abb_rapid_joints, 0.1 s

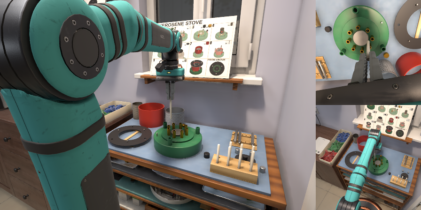R joints -20 -10 103 0 87 0, 522 162 246, 0 -1 -100, -34 94 -1, 7. Camera -87 -268 449, 73 61 -31, 63 -78 -3
MoveAbsJ [-19.5,-10.4,103.2,-0.5,87.2,-0.5], vmax, fine, tool0;
g_MoveTo 6.7;

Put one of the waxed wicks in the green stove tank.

MoveAbsJ [-20.7,-9.9,104.2,0.0,85.8,-0.3], vmax, fine, tool0;
g_MoveTo 0.0;
